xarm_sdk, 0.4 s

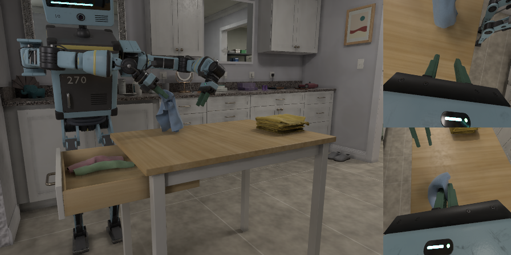R 499 295 944, 12 75 -65, 98 1 20, 5. L 440 517 892, 5 -52 -85, -100 0 -7, 37. Base. Camera 1630 -150 1017, -87 45 -18, 46 89 -1
right.set_servo_cartesian([499.0, 294.8, 943.8, 163.1, -46.9, 103.1])
right.set_gripper_position(39)
left.set_servo_cartesian([439.8, 517.2, 891.9, -175.6, -31.4, -92.6])
left.set_gripper_position(285)
base.move(0.0, 0.0, 0.0)

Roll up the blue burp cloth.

right.set_servo_cartesian([501.0, 281.6, 925.2, 170.9, -45.4, 95.3])
right.set_gripper_position(31)
left.set_servo_cartesian([444.6, 514.8, 891.3, -176.2, -31.7, -92.3])
base.move(0.0, 0.2, 0.0)
